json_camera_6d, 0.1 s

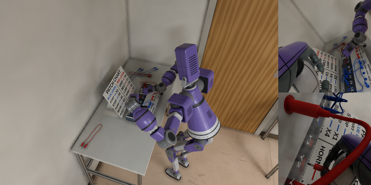R 22 -23 1967, -59 -18 78, -76 47 -46, 0, tips 18 35 106, 19 55 108, 7 44 64, -10 43 57. L -23 82 1408, 1 50 87, 0 87 -50, 10, tips 17 -29 106, 18 -65 107, 6 -43 74, -10 -40 66. Base. Camera 1466, -1 -71 -70
{"right": {"position": [0.022, -0.023, 1.967], "rotation": [0.280, 0.866, 0.414, -0.755, 0.465, -0.462], "gripper": 0.000, "thumb": [0.018, 0.035, 0.106], "index": [0.019, 0.055, 0.108], "middle": [0.007, 0.044, 0.064], "ring": [-0.010, 0.043, 0.057]}, "left": {"position": [-0.023, 0.082, 1.408], "rotation": [1.000, -0.006, -0.004, 0.004, 0.865, -0.501], "gripper": 0.010, "thumb": [0.017, -0.029, 0.106], "index": [0.018, -0.065, 0.107], "middle": [0.006, -0.043, 0.074], "ring": [-0.010, -0.040, 0.066]}, "base": [0.000, 0.000, 0.000]}

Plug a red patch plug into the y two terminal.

{"right": {"position": [0.023, -0.020, 1.972], "rotation": [0.281, 0.866, 0.413, -0.755, 0.465, -0.462], "gripper": 0.000, "thumb": [0.018, 0.039, 0.104], "index": [0.019, 0.051, 0.105], "middle": [0.007, 0.044, 0.064], "ring": [-0.010, 0.043, 0.056]}, "left": {"position": [-0.023, 0.082, 1.408], "rotation": [1.000, -0.006, -0.004, 0.004, 0.865, -0.501], "gripper": 0.011, "thumb": [0.017, -0.029, 0.107], "index": [0.017, -0.065, 0.107], "middle": [0.006, -0.043, 0.074], "ring": [-0.010, -0.040, 0.066]}, "base": [0.000, 0.000, 0.000]}
